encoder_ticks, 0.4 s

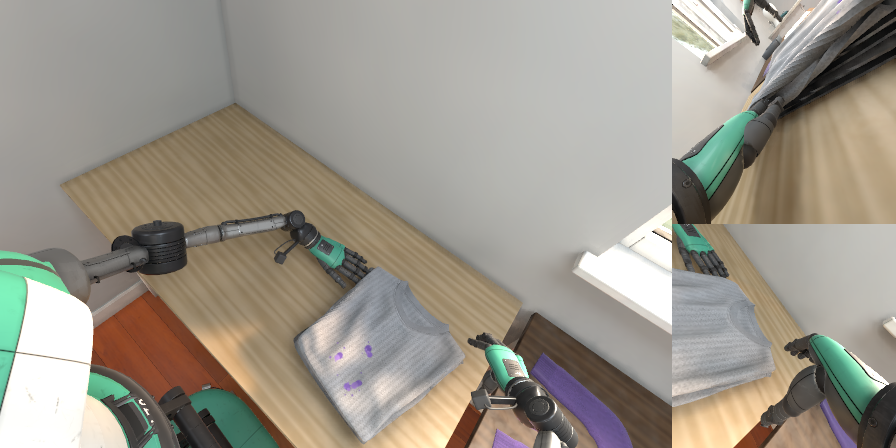R joints 72 55 -77 65 111 -46 -41, 614 -333 132, 5 11 -99, 81 58 11, 96, tips 15 -13 123, 21 106 124, 4 106 125, -12 107 122, -28 102 104. L joints 56 18 -58 37 110 -50 -89, 613 85 -4, 17 -22 -96, -26 93 -26, 30, tips 55 -104 75, 27 -144 96, 5 -154 101, -18 -145 98, -40 -123 85. Torso joints 315. Base. Camera 198 -185 887, 49 36 -79, 69 -71 11
2864,2679,1173,2783,3310,1528,1583,96,15,-13,123,21,106,124,4,106,125,-12,107,122,-28,102,104,2683,2249,1385,2471,3297,1478,1031,30,55,-104,75,27,-144,96,5,-154,101,-18,-145,98,-40,-123,85,315,0,0,2048

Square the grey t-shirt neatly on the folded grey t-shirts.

2884,2742,1110,2905,3170,1607,1878,96,15,-12,123,21,105,124,4,106,125,-12,107,122,-28,104,102,2684,2249,1383,2470,3296,1477,1031,30,56,-104,74,27,-144,97,6,-154,102,-18,-144,98,-40,-123,85,315,0,0,2048
